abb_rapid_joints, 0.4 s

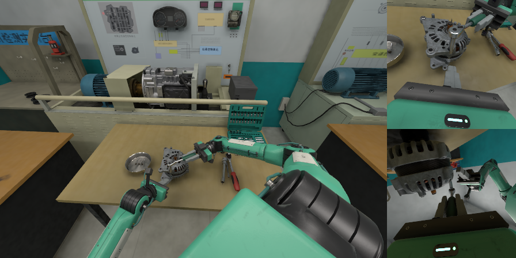R joints 12 62 -33 82 -21 70 69, 518 -369 150, 23 97 -4, -97 23 1, 21. L joints 29 3 -61 93 -150 49 -4, 507 -232 98, 32 -76 -57, -92 -39 0, 0. Torso joints 681. Camera 119 -61 734, 59 -52 -62, -67 -75 0
T_ROB_R: MoveAbsJ [11.9,62.0,-32.8,81.9,-20.7,69.7,69.0], vmax, fine, tool0;
T_ROB_R: g_MoveTo 20.8;
T_ROB_L: MoveAbsJ [28.8,2.6,-60.7,92.9,-150.0,49.0,-3.7], vmax, fine, tool0;
T_ROB_L: g_MoveTo 0.0;
Set_torso [680.7];

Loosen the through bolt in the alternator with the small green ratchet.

T_ROB_R: MoveAbsJ [-7.3,67.6,-22.6,97.2,-8.9,47.5,59.0], vmax, fine, tool0;
T_ROB_R: g_MoveTo 0.0;
T_ROB_L: MoveAbsJ [28.8,2.5,-60.7,92.8,-150.0,49.0,-3.7], vmax, fine, tool0;
